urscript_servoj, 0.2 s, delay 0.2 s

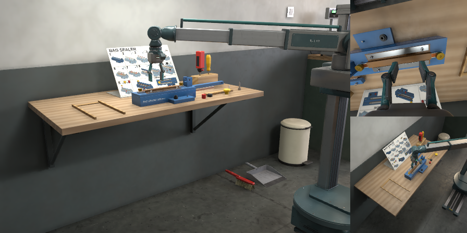R joints 39 93 242 242 0 -93 58, 784 -594 946, 0 0 -100, 99 -13 0, 51. Torso joints 630. Base. Camera 1687 867 1227, -55 -79 -27, -82 58 -1
servoj([0.6800, 1.6281, 0.242, 0.242, -0.0015, -1.6233, 1.0200])
rq_move(120)
set_torso([0.630])
set_base([0.000, 0.000, 0.0000])

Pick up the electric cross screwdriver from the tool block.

servoj([0.7963, 1.6805, 0.222, 0.222, 0.0000, -1.6774, 1.2103])
rq_move(90)
set_base([0.000, 0.000, 0.0002])
